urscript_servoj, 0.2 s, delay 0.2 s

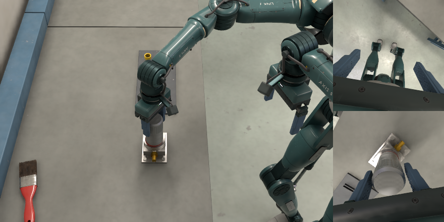R joints 94 22 -104 52 -78 82 87, 614 -196 116, -1 2 -100, 85 52 0, 63. L joints 118 25 -88 103 118 -97 81, 368 49 323, 0 0 -100, 0 -100 0, 110. Torso joints 432. Camera 923 644 1191, -25 -61 -75, -92 38 0
servoj([1.6356, 0.3771, -1.8181, 0.8992, -1.3657, 1.4332, 1.5232]) # right
rq_move(108) # right
servoj([2.0572, 0.4279, -1.5278, 1.8059, 2.0617, -1.6973, 1.4203]) # left
rq_move(0) # left
set_torso([0.432])

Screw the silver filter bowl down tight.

servoj([1.6570, 0.3690, -1.8161, 0.8894, -1.3621, 1.4616, 1.5302]) # right
rq_move(47) # right
servoj([2.0574, 0.4286, -1.5275, 1.8071, 2.0618, -1.6970, 1.4208]) # left
